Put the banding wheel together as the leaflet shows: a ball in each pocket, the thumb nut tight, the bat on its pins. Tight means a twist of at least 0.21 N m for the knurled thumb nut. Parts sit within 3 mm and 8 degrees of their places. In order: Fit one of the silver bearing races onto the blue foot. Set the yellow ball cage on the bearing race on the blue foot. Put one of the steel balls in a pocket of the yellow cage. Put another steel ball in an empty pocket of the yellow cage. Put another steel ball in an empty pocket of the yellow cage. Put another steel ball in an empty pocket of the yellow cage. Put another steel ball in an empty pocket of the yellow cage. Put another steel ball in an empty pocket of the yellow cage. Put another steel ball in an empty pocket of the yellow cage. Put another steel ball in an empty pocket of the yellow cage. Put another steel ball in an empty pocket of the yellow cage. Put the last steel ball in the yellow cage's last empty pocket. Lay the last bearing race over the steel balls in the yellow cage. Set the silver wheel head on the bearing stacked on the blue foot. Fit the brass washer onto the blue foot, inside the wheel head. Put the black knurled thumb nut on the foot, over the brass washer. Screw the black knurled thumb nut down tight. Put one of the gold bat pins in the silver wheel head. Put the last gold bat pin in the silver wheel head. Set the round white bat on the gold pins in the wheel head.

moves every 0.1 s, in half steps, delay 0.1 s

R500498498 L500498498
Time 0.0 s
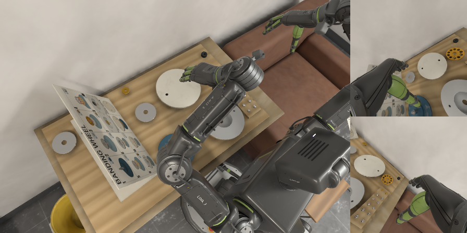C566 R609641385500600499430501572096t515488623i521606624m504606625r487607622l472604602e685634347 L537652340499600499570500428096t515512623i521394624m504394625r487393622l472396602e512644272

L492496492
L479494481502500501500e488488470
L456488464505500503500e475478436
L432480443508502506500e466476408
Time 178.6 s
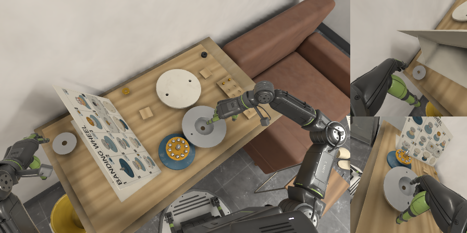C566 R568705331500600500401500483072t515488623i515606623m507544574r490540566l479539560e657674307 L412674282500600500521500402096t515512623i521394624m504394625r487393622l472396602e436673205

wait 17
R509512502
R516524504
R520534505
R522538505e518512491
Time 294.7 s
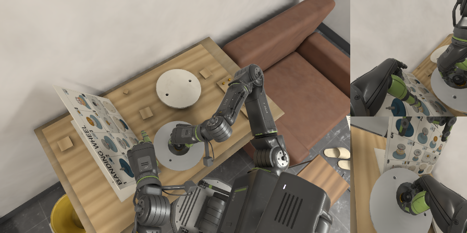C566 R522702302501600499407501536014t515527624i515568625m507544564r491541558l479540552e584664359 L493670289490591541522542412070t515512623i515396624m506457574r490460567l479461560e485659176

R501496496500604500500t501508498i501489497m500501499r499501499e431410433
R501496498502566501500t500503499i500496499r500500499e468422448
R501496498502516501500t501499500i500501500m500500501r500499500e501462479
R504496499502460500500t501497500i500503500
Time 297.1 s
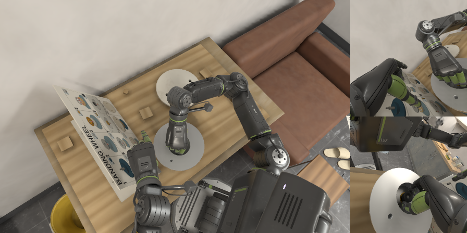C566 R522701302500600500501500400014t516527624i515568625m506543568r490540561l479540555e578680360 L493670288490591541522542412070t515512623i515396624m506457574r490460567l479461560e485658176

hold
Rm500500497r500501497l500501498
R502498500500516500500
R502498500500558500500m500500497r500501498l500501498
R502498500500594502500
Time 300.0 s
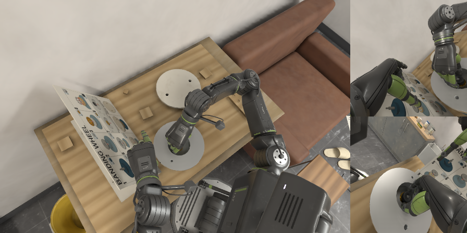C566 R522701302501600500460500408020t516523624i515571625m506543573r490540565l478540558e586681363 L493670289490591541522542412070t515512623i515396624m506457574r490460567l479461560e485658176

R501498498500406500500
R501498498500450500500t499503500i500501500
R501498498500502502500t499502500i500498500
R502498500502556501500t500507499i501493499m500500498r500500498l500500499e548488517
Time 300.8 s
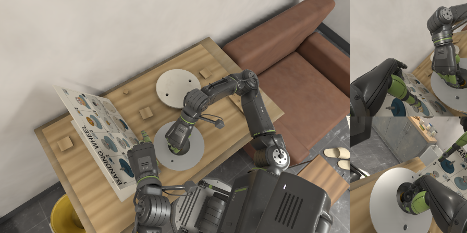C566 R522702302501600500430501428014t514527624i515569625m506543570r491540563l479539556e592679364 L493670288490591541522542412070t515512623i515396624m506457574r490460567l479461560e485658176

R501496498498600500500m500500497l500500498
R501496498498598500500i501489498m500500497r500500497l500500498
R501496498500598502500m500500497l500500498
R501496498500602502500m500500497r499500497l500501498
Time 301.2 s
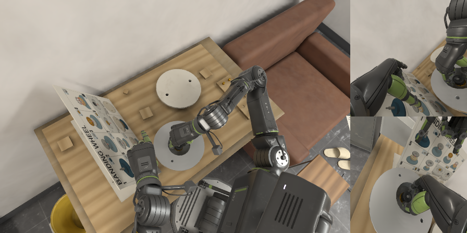C566 R522702302501600500400501496014t515527624i515568625m506543566r491540560l479539554e592670363 L493670289490591541522542412070t515512623i515396624m506457574r490460567l479461560e485659176

R501496496500606500500e429434465
R501496496498608500500m500501498r500501498l500501499
R499498496500604500500t501509498i501491497r500501499e430414436
R499498496502570500500t501504499i501496499e461422446
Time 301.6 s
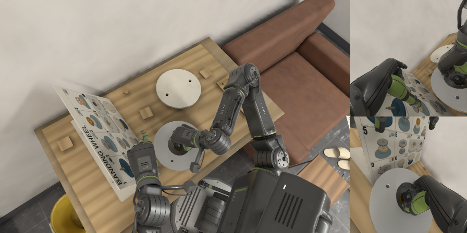C566 R522702302500600499427501569015t514526624i515568625m506544564r490541557l479541552e577655352 L492670289490591541522542412070t515512623i515396624m506457574r490460567l479461560e485659176

R501496498502520500500t501500500i500501500m500499501r500499501e498460478
R502496500500464500500t502498500i500503500l500499501
R502498500500420498500t501497500i500504500
R502498501500400498500e579562556
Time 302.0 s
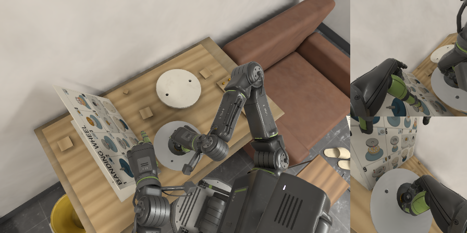C566 R522702302501600500416500554018t515524624i515571625m506543565r490540558l478540553e582655355 L493670288490591541522542412070t515512623i515396624m506457574r490460567l479461560e485659176

R502498501500396500500t500499500m500500501
R504498499500398502500t500499500m500500505r500500502l500500503
R502498500500402502500t500498500m500500506r500501505
R500498500500404500500m500500506l501499503
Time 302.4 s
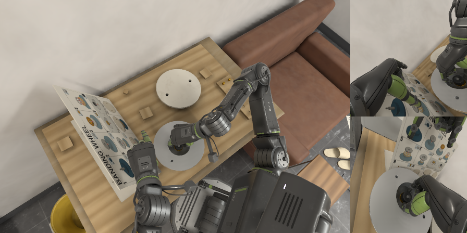C566 R522702302500600501404501471021t515522624i515573625m506543570r490540562l478540556e596668363 L493670289490591541522542412070t515512623i515396624m506457574r490460567l479461560e485659176

R500498498500406500500m500500504r500501503l501499503
R501500498500404500500t500498501r500500502l500500502e477548506
R501500498500400498500r500499502l500500502
R500500500500394498500t500504500i500496500m500501502r500500502l500500502
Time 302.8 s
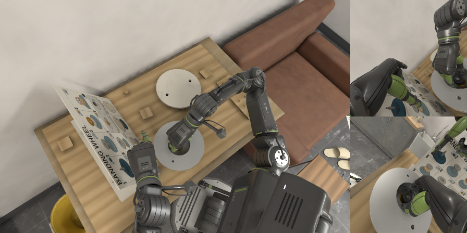C566 R522702302501600501441501419022t515521624i515573625m506543573r490540565l479539558e591677364 L493670289490591541522542412070t515512623i515396624m506457574r490460567l479461560e485658176

R500498498498392500500t500505500
R501500498498402500500t500505500i500496500m500500501
R501500498500444500500t500504500i500501500
R501498498502496500500t500502500i500497500
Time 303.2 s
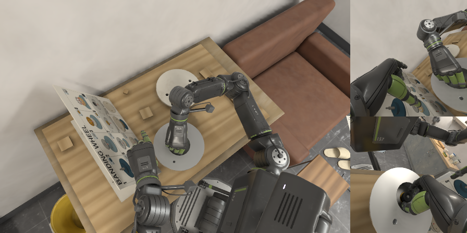C566 R522702302500600499502499400016t515526624i515570625m506543574r490540566l479539560e578681360 L492670288490591541522542412070t515512623i515396624m506457574r490460567l479461560e485658176

R504496499502552500500t501506498i501492498m500500498r500500498l500501498e543486514
R504498499500592500500t501511497i501488497m500500497r500500497l501500497
R502498500499606502500t502511497i501488497m500500497l501500497
R502496500499608502500t502511497i501488497m500500497r500500497l501500497
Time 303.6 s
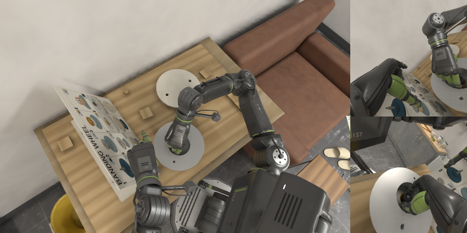C566 R522702302501600500448500414014t514527624i515569625m506543571r491540563l479539557e590678364 L493670288490591541522542412070t515512623i515396624m506457574r490460567l479461560e485658176

R501496498498606500500m500500497r500500497e549468504
R501496498498600500500i502487497m500500497l500500498
R501496498500600502500m500500497r499500497l500500498
R501496498500600502500
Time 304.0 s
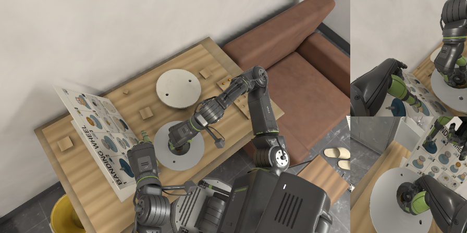C566 R522702302501600500403501475014t514527624i516569625m507543568r490540560l479539554e595671363 L493670289490591541522542412070t515512623i515396624m506457574r490460567l479461560e485659176

R499496496500602502500m500500497r500501497l500501498
R499496496500606500500e431432464
R501496496500606500500
R501496496500606500500i501489497m500501498r499501499l500501499e421422436
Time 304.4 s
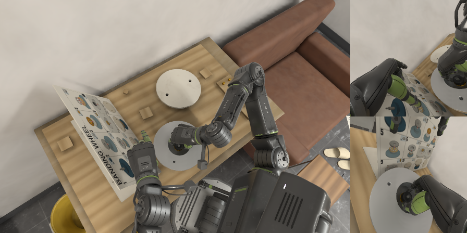C566 R522702302501600499414501551014t514527624i516568625m507543565r490541557l479540552e582658356 L493670289490591541522542412070t515512623i515396624m506457574r490460567l479461560e485659176

R501496498502576501500e451434447
R501496498502532501500
Rt504512498m500501499r500501499l500501499
hold
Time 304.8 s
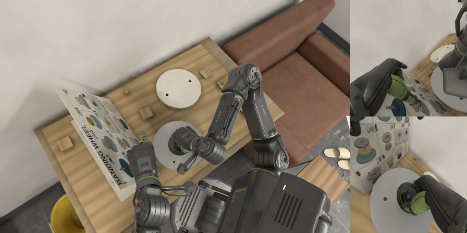C566 R522702302500600500437500577015t514527624i515568625m507545563r490542556l478542551e575650349 L493670288490591541522542412070t515512623i515396624m506457574r490460567l479461560e485659176

hold
hold
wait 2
R501496498500498500500t502510498i501490498
R501496498500488500500t501504499i500496499
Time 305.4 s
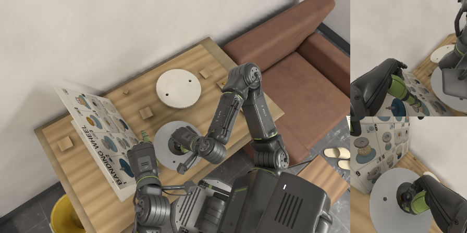C566 R522702302500600500436500577015t515527624i515568625m507545563r490542556l478542551e576650349 L493670288490591541522542412070t515512623i515396624m506457574r490460567l479461560e485659176

R501496498502450500500t500499500i500501500
R502496500502412500500t500497500i501503500e569548550
R502498501500398500500t500496500i501503500
R502498501500396500500
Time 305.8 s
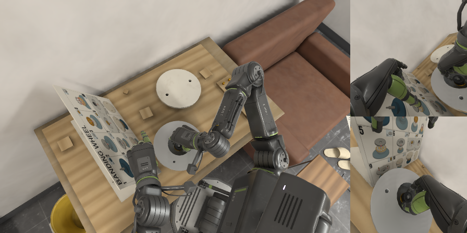C566 R522702302501600500409501541019t515524624i516571625m507545563r490542556l478542551e587659358 L492670288490591541522542412070t515512623i515396624m506457574r490460567l479461560e485659176

R502498501500400502500t500497500i499500500m500500501r500500501l500500501
R502498500500406502500i499500500m500499505r500500503l500498504e547546521
R502498500500406500500m500498507r500499503l500499503
R501500498500406500500i500501500m500498507r500498506l501498506e494552510
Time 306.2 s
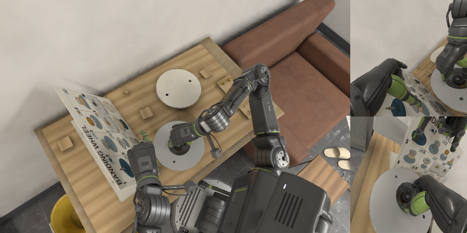C566 R522701302500600501405501468022t515521624i515572625m507544566r490542558l478541553e597670363 L493670289490591541522542412070t515512623i515396624m506457574r490460567l479461560e485658176

R501500498500404500500m500500505r500499505e464562505
R502500500500398498500r500499505
R502500500500394498500t500505500i500496500m500500503r500500504l500500502
R501500498500392500500l500500502
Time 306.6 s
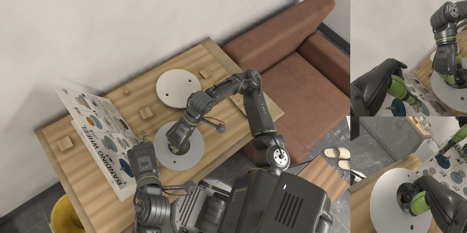C566 R522701302501600500453500412022t515522624i515572625m507544572r490540564l479539558e586681363 L493670289490591541522542412070t515512623i515396624m506457574r490460567l479461560e485658176

R501498498500410502500t499504500i500496500r500500501
R501498498500454500500t499500500i500499500
R501498498502508500500t500504499i501495499r500500499l500500499
R504498499502560500500t500510498i501490498m500500497r500500497l501500497e550486516
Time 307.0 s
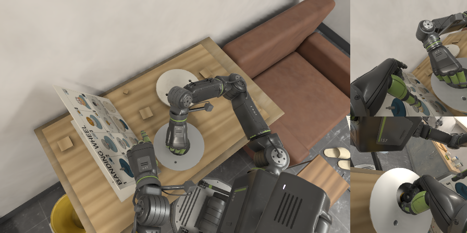C566 R522702302500600500496500400016t515525624i515569625m507543574r490540566l478539560e578682361 L492670288490591541522542412070t515512623i515396624m506457574r490460567l479461560e485658176

R504498499500594500500i501490498
R502496500500606502500t502510497i501490497m500500497r500500497l501501497
R500496500499608502500t503510497i501489497m500500497r500500497
R500498500499604502500m500500497l500500498
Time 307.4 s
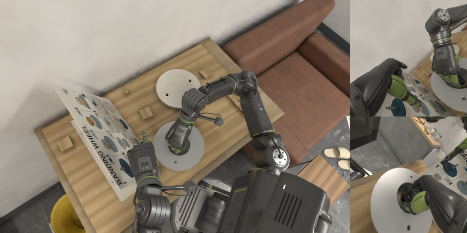C566 R522702302501600501437501423014t514527624i515569625m507543570r490540563l479540556e593678364 L493670288490591541522542412070t515512623i515396624m506457574r490460567l479461560e485659176

R502496500499600502500m500500497r500500497l500500498
R502496500499598502500t502509498m500500497l500500498e498458492
R501496498500600500500
R501496498500602500500m500500497r500501497l500501498
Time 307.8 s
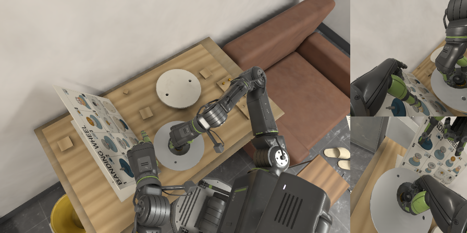C566 R522702302501600500401501488013t516528624i515569625m507543566r490540559l479540554e592670362 L493670288490591541522542412070t515512623i515396624m506457574r490460567l479461560e485658176

R501496498500606500500
R501496498500608500500e419428449
R501496498500602502500t500507498i501491498m500501499r500501499l500501499e438408435
R501496498500564502500t500503499i501497499m500501500r499500500l501500500e473426451
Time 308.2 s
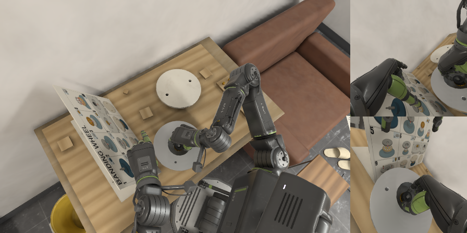C566 R522702302501600499422501563014t516527624i515568625m507543564r490541557l478541552e577654352 L492670288490591541522542412070t515512623i515396624m506457574r490460567l479461560e485659176

R502496500500516500500t500499500i500501500m500500501r500500501l500500501
R504496501500460500500t501498500i500503500l500499501e537510522
R502498501500414500500t501498500
R502498501500398500500
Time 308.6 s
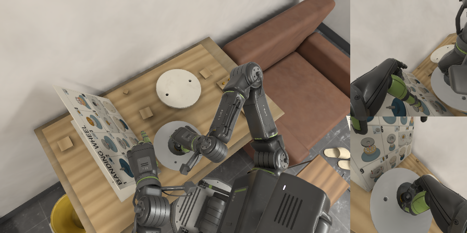C566 R522702302500600500420500560017t516525624i515571625m507544565r490541558l478541552e584655355 L492670288490591541522542412070t515512623i515396624m506457574r490460567l479461560e485658176

R502498500502396500500
R502498500500400502500t500497500m500500504r500499503l500500502e564562533
R502498500500402502500m500500506r500498503l500500503
R502498500500404502500
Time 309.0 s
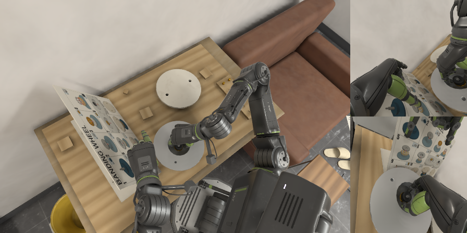C566 R523702302501600500401501487019t516523624i515572625m507543567r490540560l478541554e596668363 L493670289490591541522542412070t515512623i515396624m506457574r490460567l479461560e485659176

R500498498500406500500r500500503l501499503e497548511
R500500498498404500500t499499500e472550505
R500500500498398500500t499499501m500500501r500501502
R502500500500394500500t499503501i500497501m499500504r500500503l500499503
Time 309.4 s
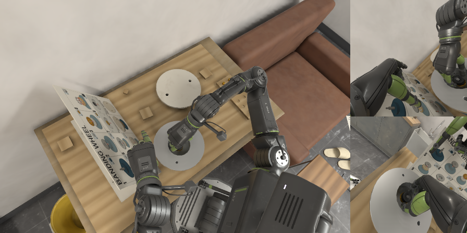C566 R522702302500600500435500424021t516522624i515572625m507543571r490540563l479540557e592677364 L493670289490591541522542412070t515512623i515396624m506457574r490460567l479461560e485659176

R501500498502392500500t499504501
R500500498500406500500t499505500i500496500
R501498498500450500500t500502499
R501498498500502500500t500506498i501493498m500500498r500501499l500501499
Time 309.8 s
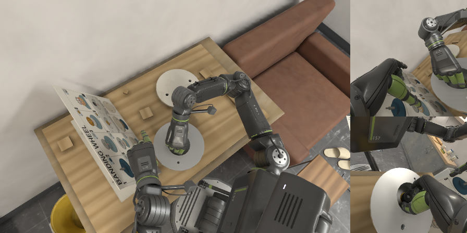C566 R522702302500600499501499400016t515526625i515570626m506543574r490540566l479539560e578681360 L492670288490591541522542412070t515512623i515396624m506457574r490460567l479461560e485658176

R504496499500556500500t501511497i502489497m500500497r500500497l501500497e547488515
R504496499500594500500t501512497i501489497m500500497l501500497
R502496500500606502500t502512497i501488497m500500497r500500497l501500497
R502496500500608502500m500500497r500500497l501500497
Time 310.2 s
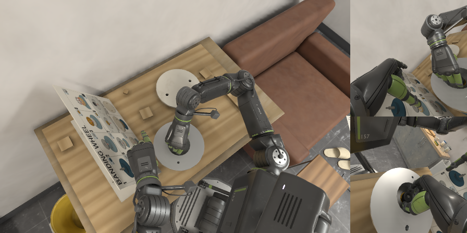C566 R523702302501600500455500411014t514527624i515569625m506543571r491540563l479539557e590678364 L493670288490591541522542412070t515512623i515396624m506457574r490460567l479461560e485659176

R500496500499606502500m500500497
R500496500499600502500m500500497r499500497l500500498e524464498
R502496500499598502500
R501496498500600500500m500500497r500501497l500501498
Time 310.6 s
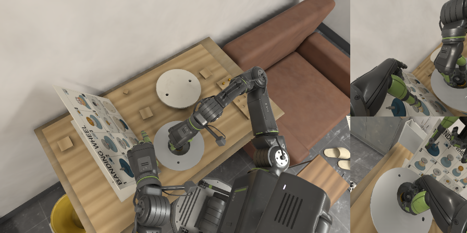C566 R522702302501600500403500477014t515528624i515569625m506543567r490540559l479539554e596671363 L493670288490591541522542412070t515512623i515396624m506457574r490460567l479461560e485659176

R501496498500602500500
R501496498500606502500t501510498m500500497l500501498e430432462
R501496498500608502500
R501496498500606500500t501509498i501489498m500501499r499501499e424420437
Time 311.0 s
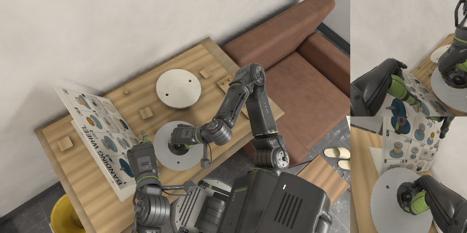C566 R522702302500600500410500544014t516527624i515569625m506543564r491541557l479540552e581658356 L492670288490591541522542412070t515512623i515396624m506457574r490460567l479461560e485659176

R501496498500568500500t500504499i500496499r500501500e458438451
R502496500500520500500t500499500i500501500m500500501r500500501l500500501
R502496501500464500500t500497500i500503500
R502498501500418500500r500499500
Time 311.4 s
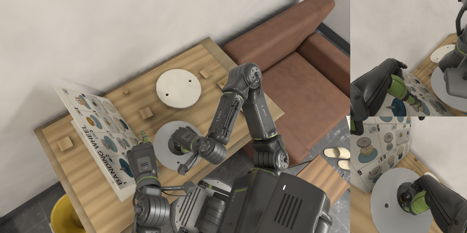C566 R522702302500600500431500573016t515526624i515570625m506544564r491541557l478541552e578652352 L492670288490591541522542412070t515512623i515396624m506457574r490460567l479461560e485658176

R504498501500400500500i500502500e580562556
R502498501502396501500t500498500i500501500m500500504r500500502l500500502
R502498500500398502500t500497500m500500506r500500504
R500498500500402500500m500500506r500499505l500499504
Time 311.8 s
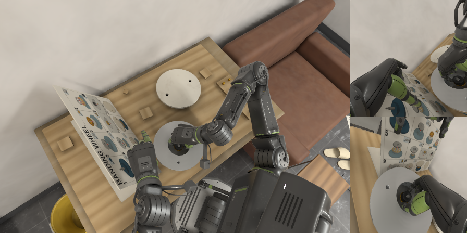C566 R523702302501600501400501507019t515524624i515572625m506543567r491540559l478540553e594666362 L493670289490591541522542412070t515512623i515396624m506457574r490460567l479461560e485659176

R500498498500406500500m500500505r500500505l501499504
R500498498498406500500
R502498500498404500500e477554506
R502500500500400500500m500500501l500500501
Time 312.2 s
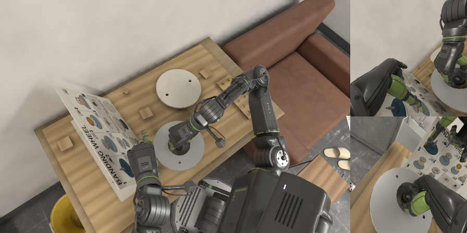C566 R523701302501600500426501432021t515522624i515573625m506543573r491540564l479539558e594676364 L493670288490591541522542412070t515512623i515396624m506457574r490460567l479461560e485659176

R500500498500394500500t500504500i500495500m500500502r499500502l500500502
R500500498500392500500
R501500498500402500500i500495500r500500501
R501498498500446500500t499503501i500501500
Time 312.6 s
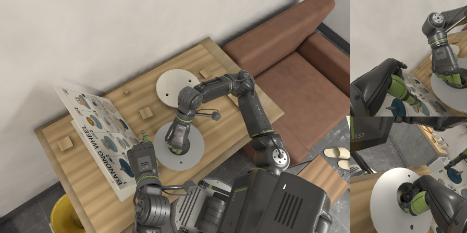C566 R522702302501600500487500401017t516525624i515570626m506543574r490540566l479539560e579682361 L492670289490591541522542412070t515512623i515396624m506457574r490460567l479461560e485659176

Ri500501500
Rt500503499i501494499m500500499
R502498500500502502500t500508498i501488498m500500497r500500497l500500497
Rt501507498i501489498
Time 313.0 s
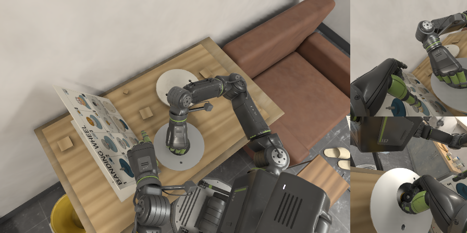C566 R522702302500600500502500400015t515526624i515569626m506543574r490540566l479539560e577682360 L493670288490591541522542412070t515512623i515396624m506457574r490460567l479461560e485659176

Rt501508498i501489498m500500497r500500497
Rt501509498m500500497r500500497l501501498
Rm500500497l501501498
Ri501489497m500500497r500500497l500501498
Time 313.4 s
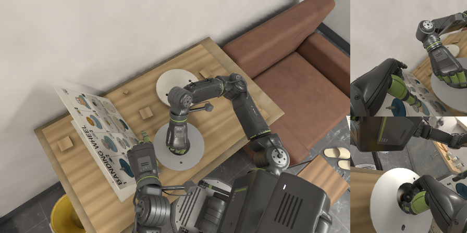C566 R522702302500600500502500400014t515527624i515568626m506543570r490540562l479540556e577682360 L493670288490591541522542412070t515512623i515396624m506457574r490460567l479461560e485659176

Rt500510498i501488497m500500497r500500497l500500498
R502498500500508500500t501512497i502486496m500500497l500500498
R502498500500546500500m500500497r500501497l500500498
R500498500500586500500t501512497m500500497l500501498
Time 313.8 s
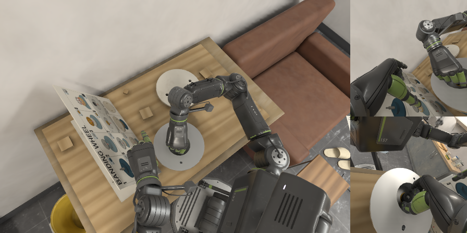C566 R522702302500600500494500400014t515527624i515568625m506543566r491540559l479540553e581682361 L492670288490591541522542412070t515512623i515396624m506457574r490460567l479461560e485659176

R502498500500604500500m500501498e580478521
R502498500500608502500r499501499l500501499
R502498500499604502500
R500498500499602502500
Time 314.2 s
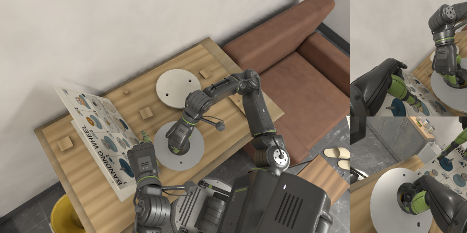C566 R522702302501600501426501432014t515527624i516568625m506544563r490542556l478542551e594677364 L493670288490591541522542412070t515512623i515396624m506457574r490460567l479461560e485659176

R502496500498600500500m500501499r500502499
R502496500498600500500
R502498500500600500500e455444479
R502498500500604500500
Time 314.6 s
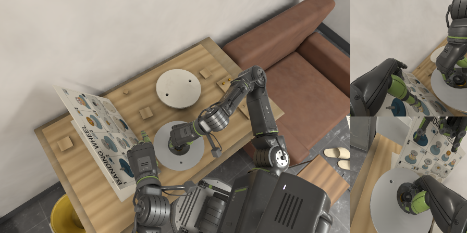C566 R522702302501600499400501502015t515527624i516568625m506545562r490543556l478542551e590668361 L492670288490591541522542412070t515512623i515396624m506457574r490460567l479461560e485659176

R502498500500606500500t501510498i501487497
R503498497500608500500t501508498i501489497e424416437
R503498497502580501500t501505499i500493499m500500501e454418442
R504496499502536501500m500499502r500499501
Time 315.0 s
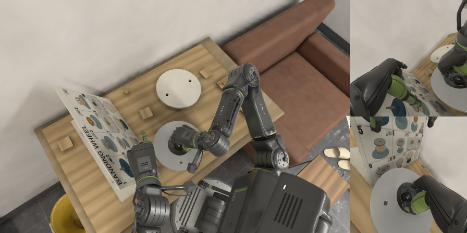C566 R522702302500600500430500572015t515527624i516568625m506545562r490543556l478542551e576652350 L492670288490591541522542412070t515512623i515396624m506457574r490460567l479461560e485659176

R504496501500508500500t501506498i500491498
Rt501504499i501492498r500499502l500499501
Rt500506499i501491498
Rt499508499i501491498r499500500
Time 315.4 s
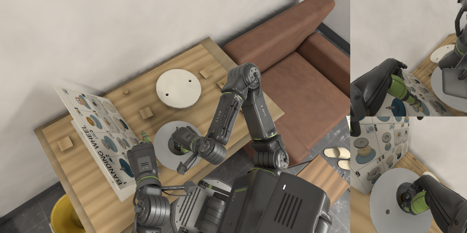C566 R522702302500600500437500578015t516526624i515568625m506544564r490542557l478541552e575651349 L493670288490591541522542412070t515512623i515396624m506457574r490460567l479461560e485659176

R503498497t499510498i501490498m500501499l501501499
Rt499511497i501488497r500501499
Rt500510497r500501499l500500499
R502498500500496500500t500504499i501494499e506496500
R502498500500492500500t500499500i500501500m500499501r500499501l500499501e513492501
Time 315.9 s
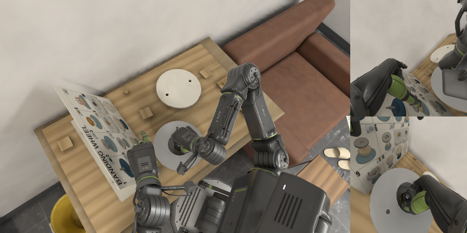C566 R522702302500600500437500577015t516527624i515568626m506545563r490543556l478542551e575650349 L492670288490591541522542412070t515512623i515396624m506457574r490460567l479461560e485659176

R504498499500462498500t500497500i500503500r500499501e535510522
R504498499500422498500t500495500i500505500
R502498500500400500500
R502498501500396502500
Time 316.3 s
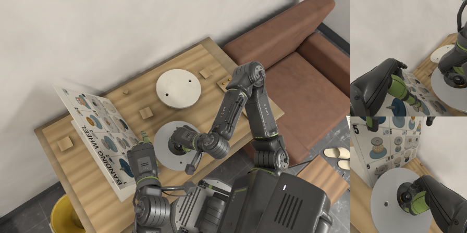C566 R522702302501600500411501546020t516523624i515572626m506544564r490542557l478541552e587658357 L493670288490591541522542412070t515512623i515396624m506457574r490460567l479461560e485659176

R500498502500400502500e570562538
R500496500500404500500m500500501r500500501l500500501
R501498498500406500500t499499500m500500503r500499502l500500502
R500498498498406500500r500499503l501499502e503554514
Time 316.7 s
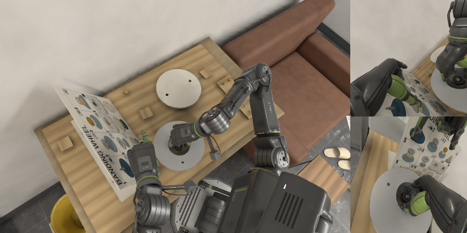C566 R522702302501600501404501473023t517522624i515574626m506544565r490542558l478541553e597669363 L493670289490591541522542412070t515512623i515396624m506457574r490460567l479461560e485658176

R500498500498406500500m500500503l501499502e477552506
R500500500500400500500i500499500m500499503r500500502l501499502
R502500500500394500500t499504500i500494499m500499507r500499506l500499505
R501500498500392500500m500500506
